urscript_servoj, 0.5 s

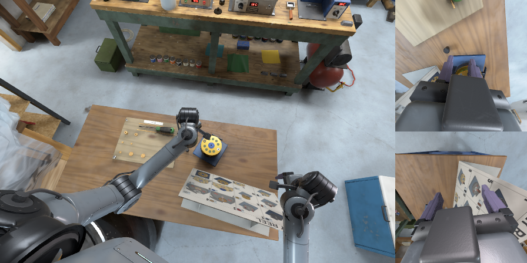R joints 1 16 -19 113 40 -114 40, 401 -245 198, 0 0 -100, -86 -51 0, 94. L joints 8 3 -19 89 45 -98 47, 459 197 115, 1 0 -100, 96 -28 1, 37. Torso joints 654. Base. Camera 210 27 912, 33 18 -93, 47 -88 0
servoj([0.0172, 0.2707, -0.3229, 1.9642, 0.7052, -1.9847, 0.6977]) # right
rq_move(0) # right
servoj([0.1429, 0.0497, -0.3286, 1.5539, 0.7822, -1.7051, 0.8244]) # left
rq_move(153) # left
set_torso([0.654])
set_base([0.000, 0.000, 0.0000])

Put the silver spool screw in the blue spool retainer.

servoj([0.0178, 0.2712, -0.3240, 1.9638, 0.7048, -1.9844, 0.6988]) # right
servoj([0.0782, 0.0696, -0.0215, 1.5677, 0.7269, -1.6700, 0.6410]) # left
